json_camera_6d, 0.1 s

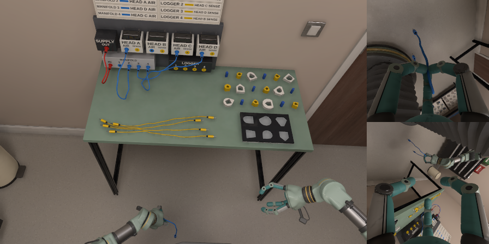R 323 312 1125, -79 30 53, -61 -44 -66, 59, tips 0 -38 147, 33 19 147, -32 19 147. L -110 488 1458, 25 29 92, 2 -96 30, 0, tips 0 9 133, 7 -5 133, -4 -3 133. Base. Camera 2035, 5 -53 -85
{"right": {"position": [0.323, 0.312, 1.125], "rotation": [-0.031, 0.843, -0.536, -0.606, -0.443, -0.661], "gripper": 0.059, "thumb": [0.000, -0.038, 0.147], "index": [0.033, 0.019, 0.147], "middle": [-0.032, 0.019, 0.147]}, "left": {"position": [-0.110, 0.488, 1.458], "rotation": [-0.968, 0.055, 0.247, 0.021, -0.955, 0.296], "gripper": 0.000, "thumb": [0.000, 0.009, 0.133], "index": [0.007, -0.005, 0.133], "middle": [-0.004, -0.003, 0.133]}, "base": [0.000, 0.000, 0.000]}

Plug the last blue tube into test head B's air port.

{"right": {"position": [0.325, 0.299, 1.105], "rotation": [-0.031, 0.843, -0.537, -0.606, -0.443, -0.661], "gripper": 0.059, "thumb": [0.000, -0.038, 0.147], "index": [0.032, 0.018, 0.146], "middle": [-0.033, 0.019, 0.147]}, "left": {"position": [-0.108, 0.475, 1.438], "rotation": [-0.967, 0.055, 0.247, 0.021, -0.955, 0.296], "gripper": 0.000, "thumb": [0.000, 0.004, 0.129], "index": [-0.001, 0.001, 0.127], "middle": [0.002, 0.002, 0.127]}, "base": [0.000, 0.000, 0.000]}
